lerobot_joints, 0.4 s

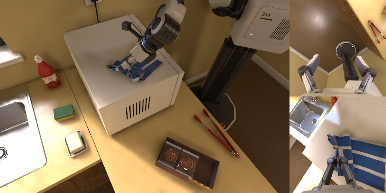R joints 145 28 80 -66 -64 116, 590 -597 342, 4 -59 -81, -97 17 -17, 3. L joints 155 0 86 0 -69 0, 565 247 400, 0 0 -100, 0 -100 0, 96. Torso joints 774. Camera 1034 -418 844, -54 -12 -84, -27 96 4
{"right_j1.pos": 145.4, "right_j2.pos": 28.3, "right_j3.pos": 79.7, "right_j4.pos": -66.0, "right_j5.pos": -64.2, "right_j6.pos": 115.7, "right_grip.pos": 3, "left_j1.pos": 155.1, "left_j2.pos": 0.0, "left_j3.pos": 86.1, "left_j4.pos": 0.0, "left_j5.pos": -68.9, "left_j6.pos": 0.0, "left_grip.pos": 100, "t1.pos": 774.3}

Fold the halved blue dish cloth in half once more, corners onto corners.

{"right_j1.pos": 155.9, "right_j2.pos": 31.4, "right_j3.pos": 98.0, "right_j4.pos": -77.1, "right_j5.pos": -62.0, "right_j6.pos": 130.3, "right_grip.pos": 5, "left_j1.pos": 154.9, "left_j2.pos": 0.0, "left_j3.pos": 85.9, "left_j4.pos": 0.0, "left_j5.pos": -69.0, "left_j6.pos": 0.0, "left_grip.pos": 100, "t1.pos": 774.3}
